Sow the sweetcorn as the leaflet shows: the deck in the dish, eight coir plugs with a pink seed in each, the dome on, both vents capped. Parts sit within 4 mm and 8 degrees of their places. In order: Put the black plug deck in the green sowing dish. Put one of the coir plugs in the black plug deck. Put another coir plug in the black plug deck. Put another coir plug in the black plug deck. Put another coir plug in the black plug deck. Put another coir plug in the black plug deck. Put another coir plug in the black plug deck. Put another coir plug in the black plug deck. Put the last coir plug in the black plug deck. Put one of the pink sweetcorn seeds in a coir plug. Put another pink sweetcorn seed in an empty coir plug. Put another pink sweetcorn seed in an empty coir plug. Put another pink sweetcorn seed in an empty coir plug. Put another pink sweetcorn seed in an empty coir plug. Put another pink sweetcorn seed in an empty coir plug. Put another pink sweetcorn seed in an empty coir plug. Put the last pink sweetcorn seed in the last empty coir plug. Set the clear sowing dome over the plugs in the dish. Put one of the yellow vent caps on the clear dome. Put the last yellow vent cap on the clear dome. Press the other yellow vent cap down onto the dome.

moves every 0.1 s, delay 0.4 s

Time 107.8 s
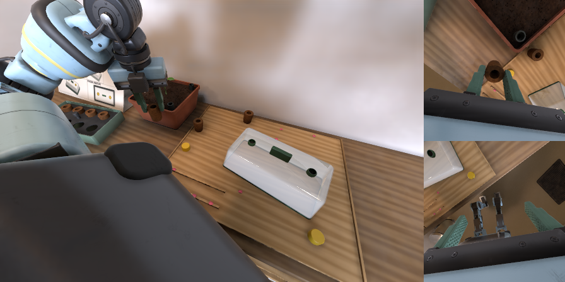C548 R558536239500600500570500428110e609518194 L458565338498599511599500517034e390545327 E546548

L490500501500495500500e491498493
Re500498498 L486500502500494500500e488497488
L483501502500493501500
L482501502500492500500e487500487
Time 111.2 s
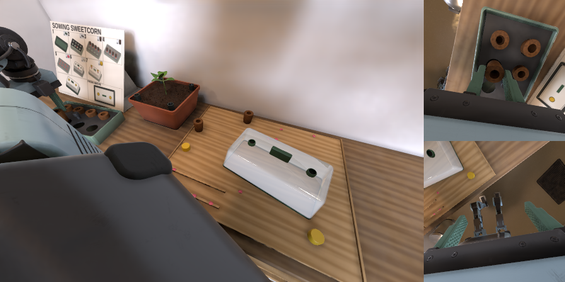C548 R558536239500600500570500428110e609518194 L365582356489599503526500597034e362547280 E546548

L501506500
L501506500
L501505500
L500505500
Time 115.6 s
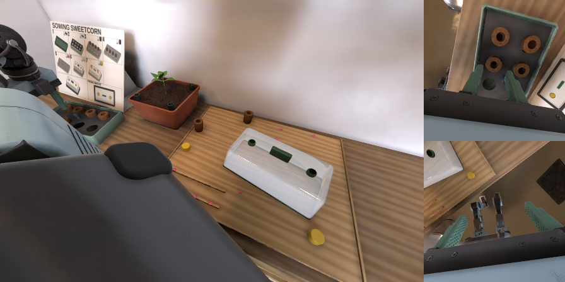C548 R558536239500600500570500428110e609518194 L367580355489599504528500596042e362546279 E546548

L548496490500517500500
L549497490500517500500
L549498491500516500500
L549497491500516500500
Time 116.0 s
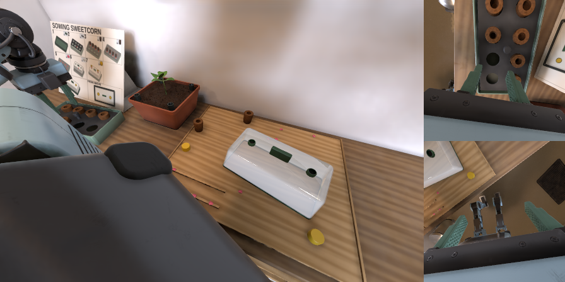C548 R558536239500600500570500428110e609518194 L384574351490599505547500588046e362545281 E546548

L549495491500517500500
L549494490500517499500
L549495489500517499500
L548496489500517500505
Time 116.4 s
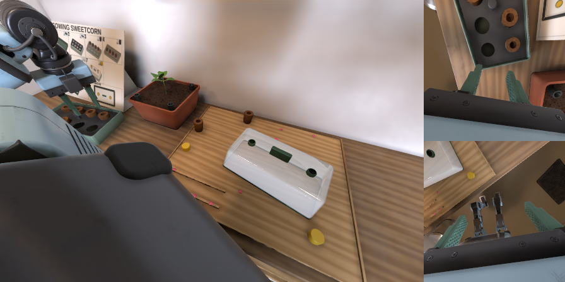C548 R558536239500600500570500428110e609518194 L405572347491599508567500574046e364546286 E546548

L548497489500516500500
L547497490500516500497
L547496491499517500500
L547495492499517500500
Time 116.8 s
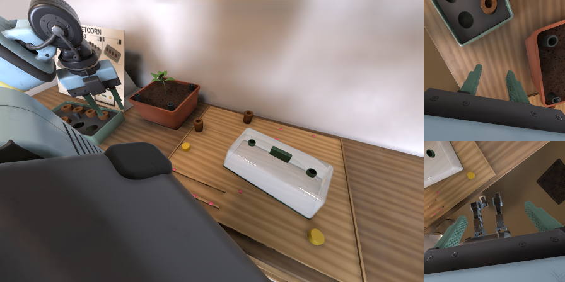C548 R558536239500600500570500428110e609518194 L426570342493599511584500554047e368545298 E546548

L548495493500516499500
L550496496500515499500
L550498501500515499500
L549500506500514500505
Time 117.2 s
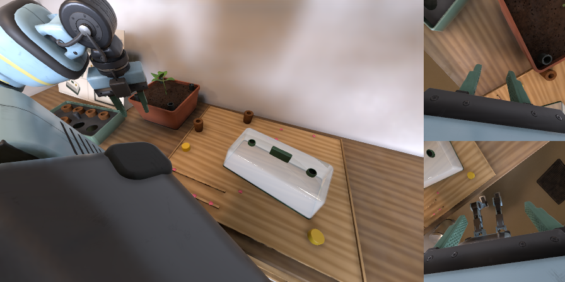C548 R558536239500600500570500428110e609518194 L447568338495599512595501532048e377542314 E546548

L547501511500513500500
L546502515501511499500e538489520
L544504519501510499497
L543504521501510500500
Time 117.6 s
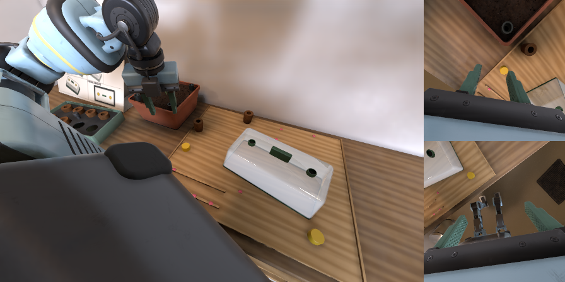C548 R558536239500600500570500428110e609518194 L468567337499599513600500510048e393538329 E546548

L544505521500510500500e536488512
L545504520500510499500
L545503521501510499500
L545503521501509499500
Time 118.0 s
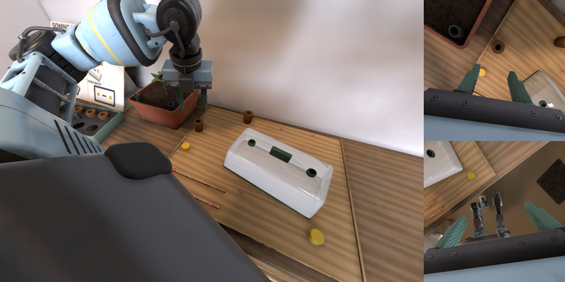C548 R559537239500600500570500428110e609518194 L490568345501599513600501491050e415533341 E546548

L545503522501509499500e541498505
L544504521501509499500
L544505520500509500500
L541507518501509499500e539503500
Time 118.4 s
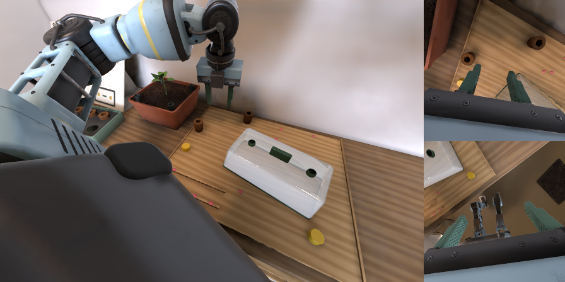C548 R559537239500600500570500428110e609518194 L507570353503599513598500478050e428529344 E546548

L531517514501507499500
L519524509500504499500
L508525506
L502520503
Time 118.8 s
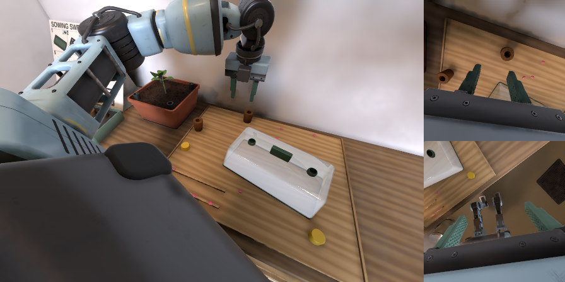C548 R558535239500600500570500428110e609517194 L526570361504599513594500465050e446526345 E546548

L499514501501500500500
L499509500
hold
hold
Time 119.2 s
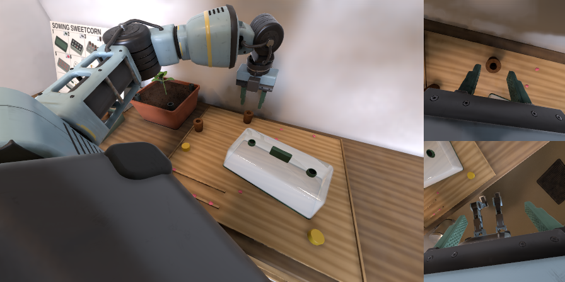C548 R558537239500600500570500428110e609518194 L534581365506599512592500460050e455531345 E546548

hold
L500503500500500500503
L500508500500500500495
L499513500
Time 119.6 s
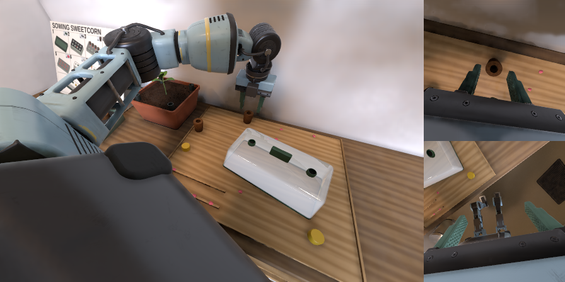C548 R558536239500600500570500428110e609518194 L534584365506599513592500460050e454533345 E546548

L499515501e499500500
L499513500
L500508499
L500506499
L501501501500500500503
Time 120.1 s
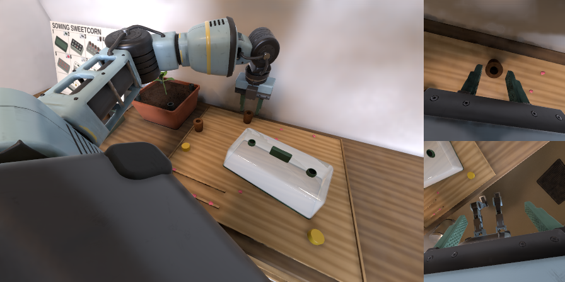C548 R558536239500600500570500428110e609518194 L533587365506599513592500460045e454534345 E546548

L500500500
hold
L500499500500500499496
hold
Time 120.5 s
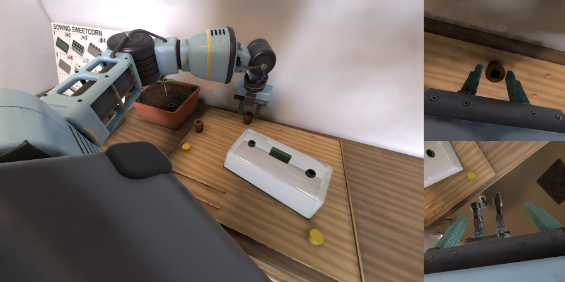C548 R559538239500600500570500428110e609519194 L533592365505599513592500460045e454535346 E546548

hold
hold
L500500500500500500495
hold
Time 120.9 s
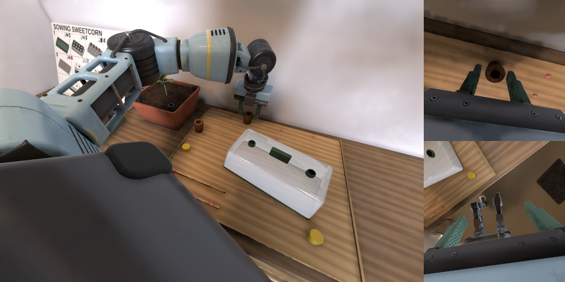C548 R559538239500600500570500428110e609519194 L533592365506599513592500460044e454535346 E546548

L500500500500500500495
hold
L500500500500500500495
hold
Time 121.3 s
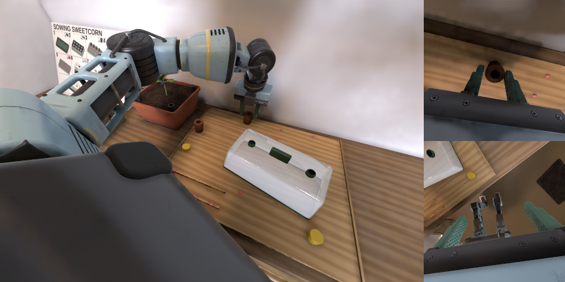C548 R559538239500600500570500428110e609519194 L533592365506599513592500460039e454535346 E546548

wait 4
L500497500
L500492500
L500485500
L500479500
L500472500
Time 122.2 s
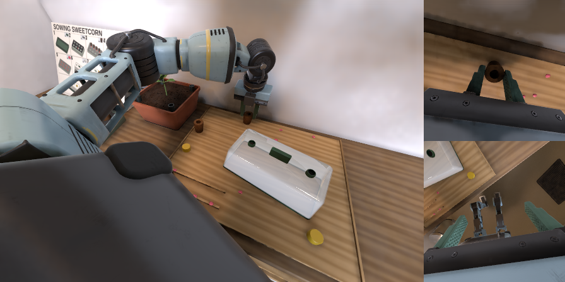C548 R559538239500600500570500428110e609519194 L533592365506599513592500460035e454535346 E546548

L499467500e501487498
L493464498500499501500
L485466494500497501500
L473475488500494500500e475492501
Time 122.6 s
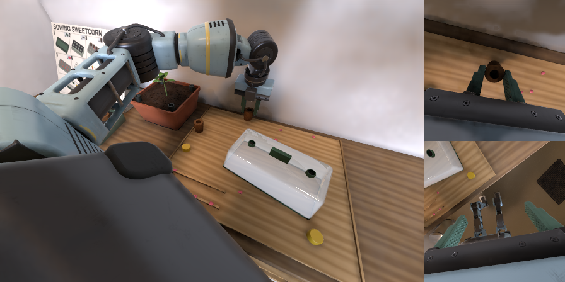C548 R559538239500600500570500428110e609519194 L533586365506599513592499460035e454532345 E546548

L462488483499491500500
L457495481499490500500
L456498480500490501500
L457497479500490501500e461505496
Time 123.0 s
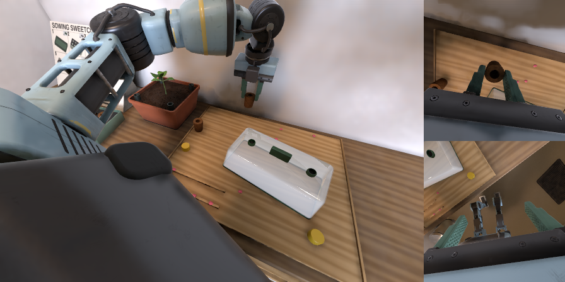C548 R559537239500600500570500428110e609518194 L529569363506599514593500463035e448524345 E546548

L456497479499490500500
L456498480499490500500
L455497480499489500500
L454499479499489501500
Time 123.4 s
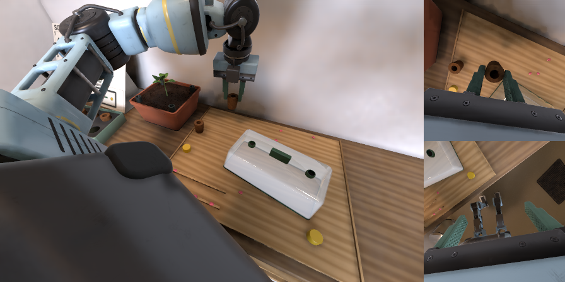C548 R559538240500600500570500428110e610519194 L513568356504599514597500475035e435525345 E546548

L454499479500490501500
L453500481500489501500
L451502484499488500500
L451503488499486500500
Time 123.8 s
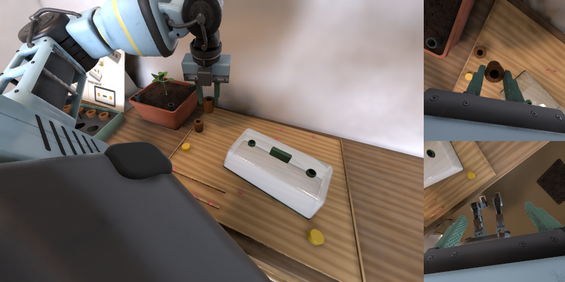C548 R559537239500600500570500428110e609518194 L494566347502599514599499490035e417527341 E546548

L452503492500485501500
L453503497500484501500
Re500500500 L454504502499483500500e468521471
L454504505499483500500
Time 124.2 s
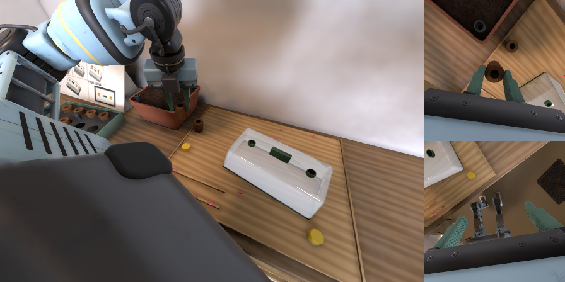C548 R559537239500600500570500428110e609518194 L474566339500599515600499506035e400533333 E546548

L454503507500483501500e472512468
L456502508500483501500e474505467
L458502508500483501500e476500467
L458503508500483500500
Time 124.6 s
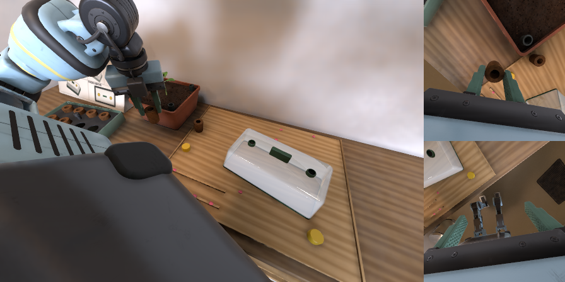C548 R559537239500600500570500428110e609519194 L454567337497599514596499529035e385543322 E546548

L457503509500483500500e482503469
Re500502501 L458503509500484500500e483494467
L458504508501484501500
L457504508501483501500
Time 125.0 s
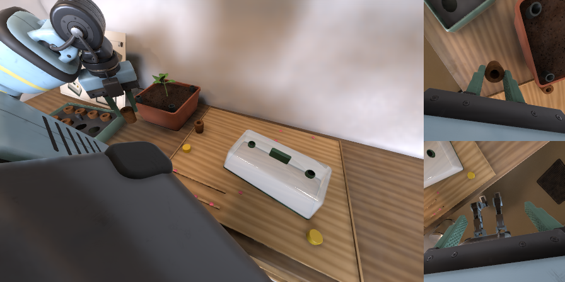C548 R559539240500600500570500428110e610519194 L435570341493599512585500553035e374547308 E546548

L456505508500483500500e491501475
L457505509500483500500
L458504509500483501500
L459503509500484501500
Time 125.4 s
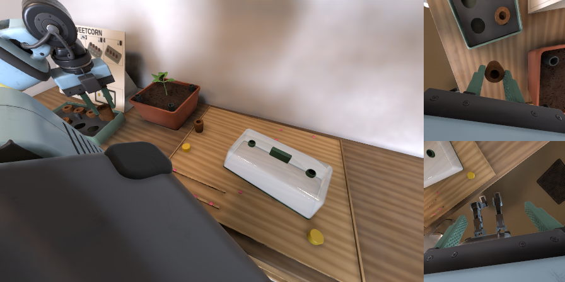C548 R559537239500600500570500428110e609519194 L416570344490599510569500572035e366546294 E546548

L460503509500484500500
L464510508501486500500
L470517506501489501500
L481520503500493501500
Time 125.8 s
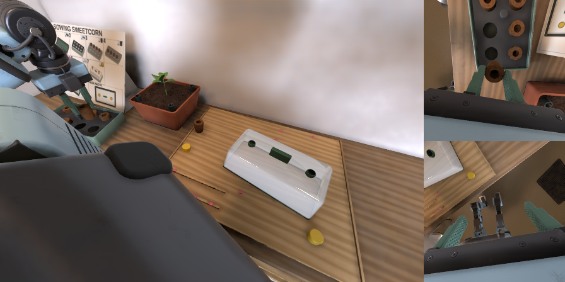C548 R559538239500600500570500428110e610519194 L397572348488599507548500587035e364546285 E546548

L492519501500496500500
L497515501
L499509500
L500504500
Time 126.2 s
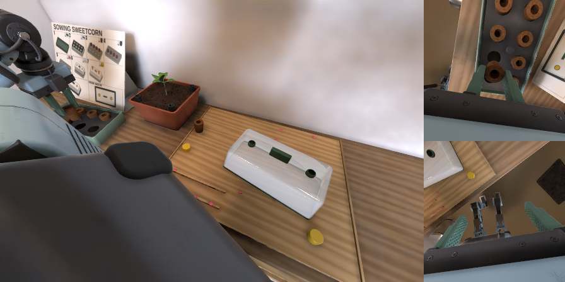C548 R559538239500600500570500428110e610519194 L382576351486599504529500596035e363547281 E546548

hold
hold
hold
L501501500
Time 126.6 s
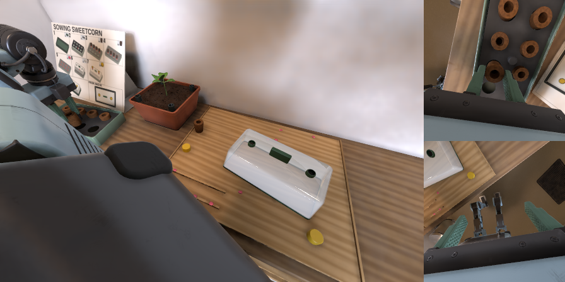C548 R559538239500600500570500428110e609519194 L379583352486599504526500597035e362549279 E546548

L501503500
L501505500
L501506500
L501506500
L501506500
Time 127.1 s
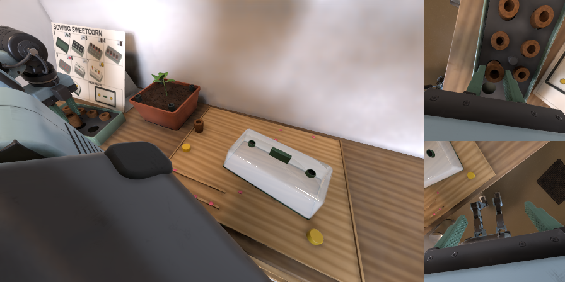C548 R559538239500600500570500428110e610519194 L379584352486599504526500597035e362549279 E546548

L501505500
L500506500
L500506500
L500506500
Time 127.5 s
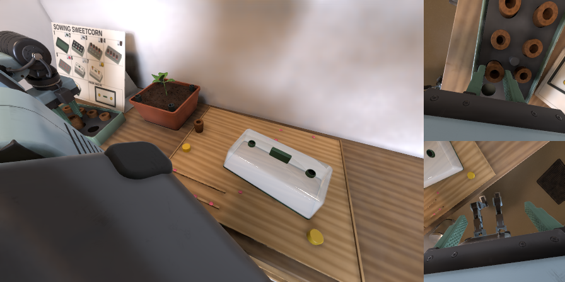C548 R559538239500600500570500428110e609519194 L380586352486599504526500597035e362549279 E546548

L500506500
L500506500
L501506500
L500506500
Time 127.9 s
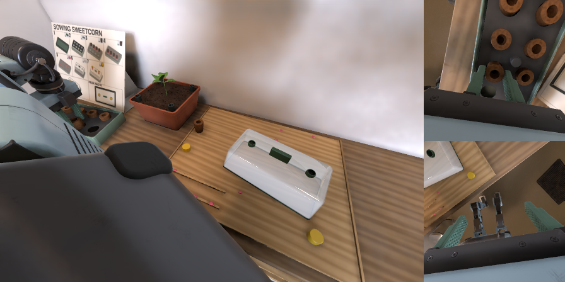C548 R559538239500600500570500428110e609519194 L380589352486599504526500597035e362550278 E546548

L500505500
L500505500
L500500500
hold
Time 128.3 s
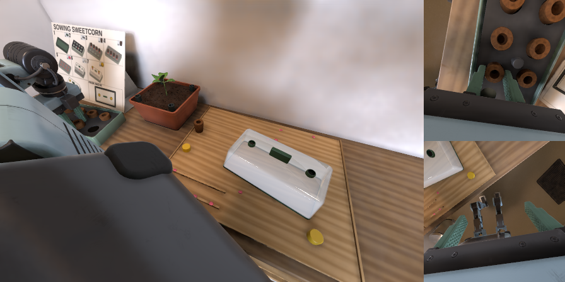C548 R559538239500600500570500428110e610519194 L380591352486599504526500597035e362550278 E546548

hold
hold
hold
hold
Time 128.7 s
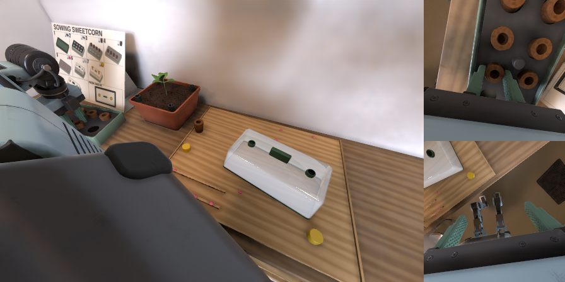C548 R559538239500600500570500428110e609519194 L380592352486599504526500597035e362551278 E546548

L500500500500500500515
L500500500500500500507
hold
hold
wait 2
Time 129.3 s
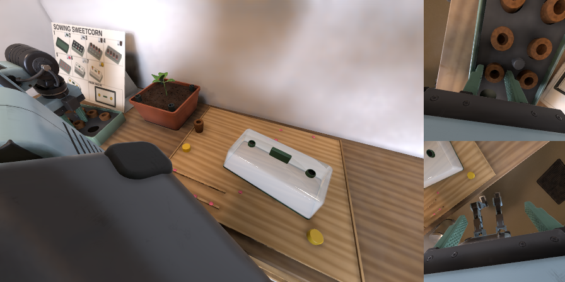C548 R559538239500600500570500428110e610519194 L380592352486599504526500597048e362550278 E546548

L500496500
L499492500
L499486500
L501479499
L505473499500502500500
L511471499500505500505
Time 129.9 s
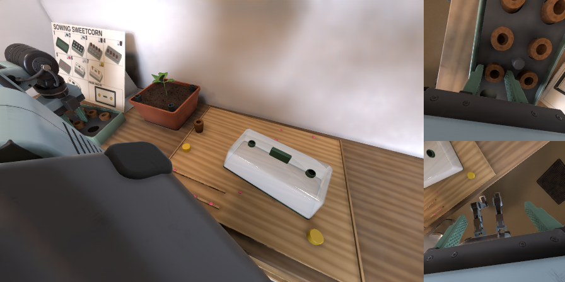C548 R559538239500600500570500428110e610519194 L380592352486599504526500597042e362550278 E546548

L522476496500509500500
L533483493499513499500
L539490492499516499500
L540493493499517499500
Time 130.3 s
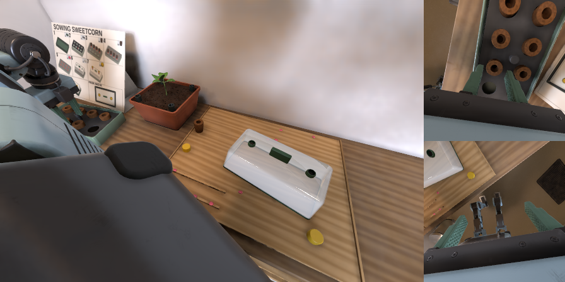C548 R559538239500600500570500428110e610519194 L381583351487599504527500596042e362549279 E546548

L540494493499517499500
L541495492499517499500
L541495492499517499500
L541494492499517499504
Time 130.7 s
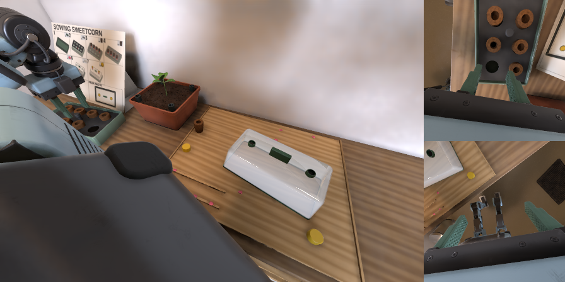C548 R559538239500600500570500428110e609519194 L393575349488599506544500590047e363548283 E546548

L541494492499516499500
L541494491499516499500
L541495493499517499500
L540495495499517499500
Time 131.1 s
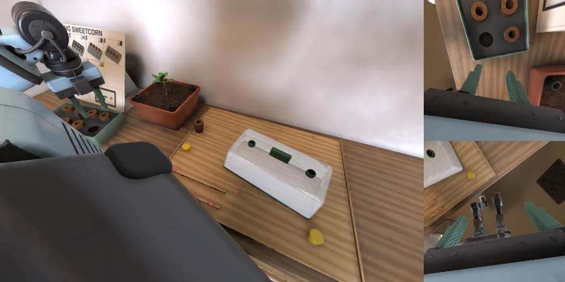C548 R559538239500600500570500428110e609519194 L411573346491599508565500576047e365547291 E546548

L539496495499517499500
L537497494499517499503
L536498495499517499500
L535498496499516499496
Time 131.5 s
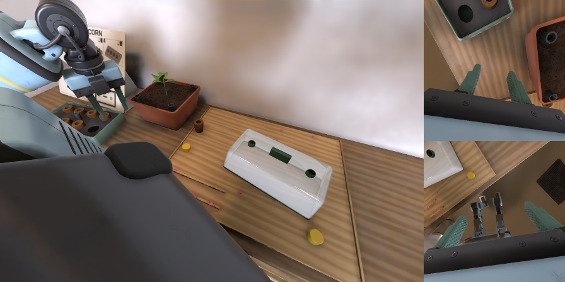C548 R559538239500600500570500428110e610519194 L429570342494599509582500557051e370546302 E546548

L534498496499516499500
L533498496499517499500
L531499497499517500500
L530499498499517500500
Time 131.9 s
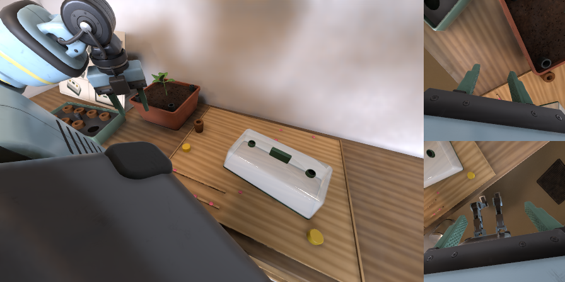C548 R559538239500600500570500428110e609519194 L445569340497600509594500534054e378543315 E546548

L531500500499517500500
L533501502499516500500
L535502506499516500500
L537504512499516499500
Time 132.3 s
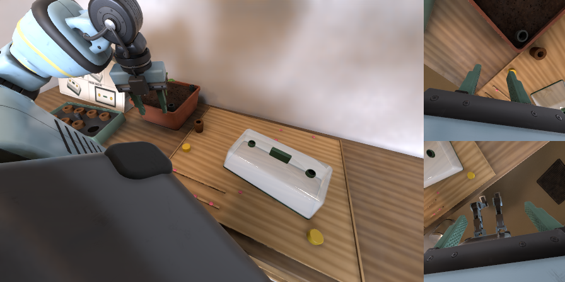C548 R559538239500600500570500428110e609519194 L459568338499600508600500510050e388540325 E546548

L533509523500512499500
L526515531500507500500
L519522529500503500500
L513527521e508500503
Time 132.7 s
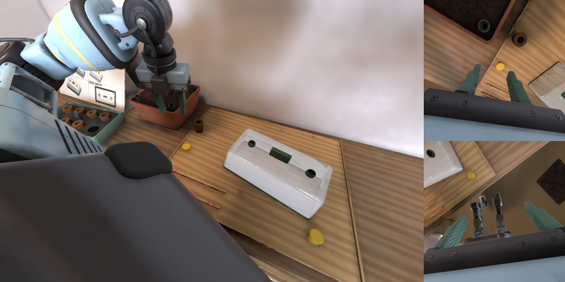C548 R559538239500600500570500428110e609519194 L473568339500600506599500485050e400536334 E546548

L506527512
L501522505501500499500
L499517501
L500511500
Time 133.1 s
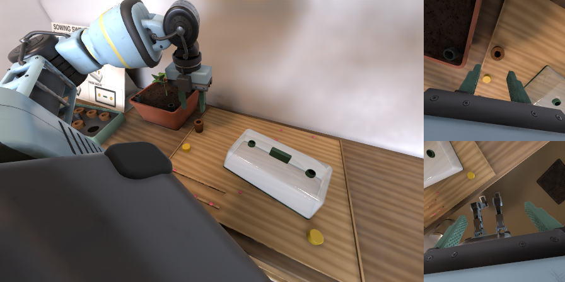C548 R559538239500600500570500428110e609519194 L485574350501600505596500473050e410535339 E546548

L500505500500500500500
hold
hold
L500503499500500500503
